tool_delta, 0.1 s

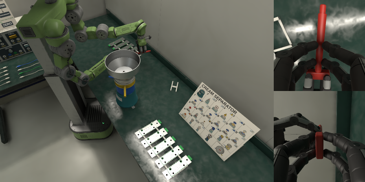R -31 983 1241, 94 1 35, -1 100 0, 8, tips 19 -12 146, 18 13 146, -18 12 147, -18 -12 146. L 22 974 1260, 4 100 2, 38 1 -93, 5, tips 19 11 145, 18 -10 146, -18 -12 145, -18 11 146. Base. Camera 1919, -2 77 64, 100 2 0

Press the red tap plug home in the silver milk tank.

R500500500500500500492t500516493i500476488m500473487r500525487 L500500500500500500495t500501500i500501500m500501500r500499500 B500500500
